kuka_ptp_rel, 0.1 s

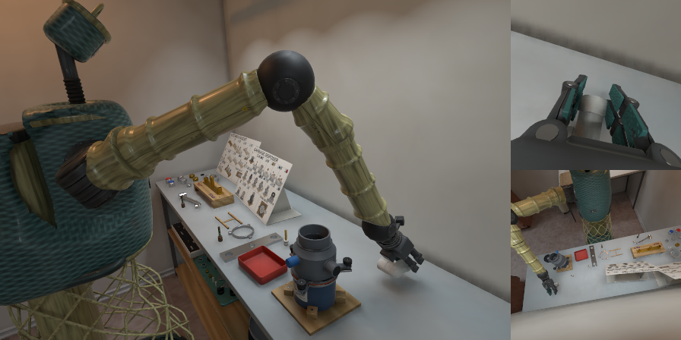R joints 121 31 1 91 -43 11 6, 896 -483 74, 67 6 -74, 10 -100 0, 41. Torso joints 660. Base. Camera 175 -1021 667, 36 88 -32, 91 -41 -7

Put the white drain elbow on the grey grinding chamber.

PTP_REL {A1 0.63, A2 -0.05, A3 -0.09, A4 0.26, A5 0.05, A6 -0.36, A7 0.01}
GRIP(30.4)
